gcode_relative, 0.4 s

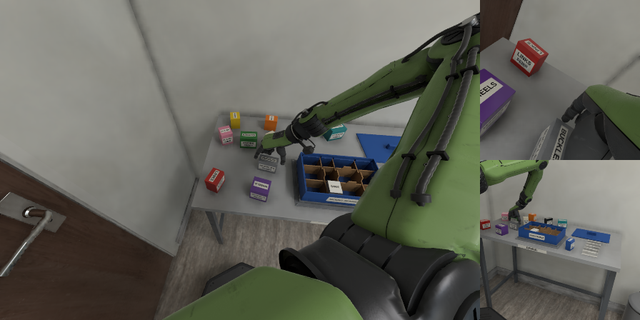R 440 -306 63, 0 0 -100, 67 74 0, 60, tips 15 -4 124, 15 98 126, 6 44 74, -10 40 66. Base. Head -25 52. Camera 118 -32 583, 56 -26 -79, -42 -91 0

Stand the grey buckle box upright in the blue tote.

G91 G1 X0.0 Y0.0 Z0.0 A0.0 B0.0 C0.0 S32.7
M100 (thumb) 0.1 12.6 0.0
M100 (index) 0.0 -12.7 0.0
M100 (middle) 0.0 0.0 -2.0
M100 (ring) 0.0 0.2 -1.5
